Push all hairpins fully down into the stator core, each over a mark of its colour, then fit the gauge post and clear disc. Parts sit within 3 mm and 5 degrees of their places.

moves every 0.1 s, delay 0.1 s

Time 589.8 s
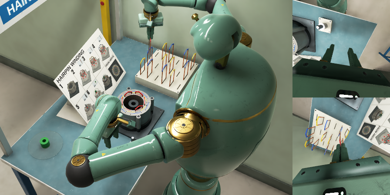C548 R508761573500600501402500482003e580711576 L469781437500600500451500413044e457715366

R484501448499481500500
R484501448499481500500
R484500448499481500500
R484500448499481500500
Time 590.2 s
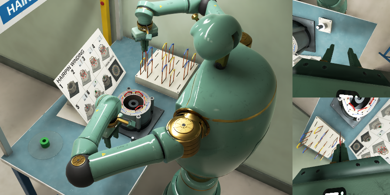C548 R501761550500600500411500455003e570712574 L469781437500600500451500413044e457715366

R484501449500481500500
R485501449500482500500e465504485
R485500449500482501500
R484501449499481501500
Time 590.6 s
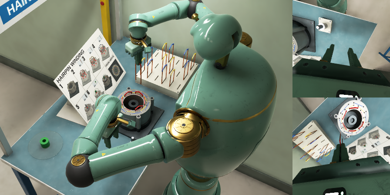C548 R494761528500600501427501432003e555712568 L469781437500600500451500413044e457715366

R484501450499481500500
R485500450500484500500
R486501452500488500500e467502473
R489507463500493500500e476507478
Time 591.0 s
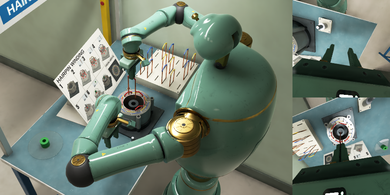C548 R487762506500600501447501415003e539711558 L469781437500600500451500413044e457715366

R492513474499497501500e484511483
R496518487499499501500e494514492
R499520497
R501513500
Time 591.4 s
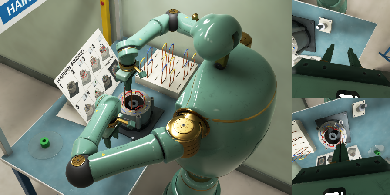C548 R484768496500600500452500413003e531716550 L469781437500600500451500413044e457715366

hold
hold
hold
R499500502
R497502504
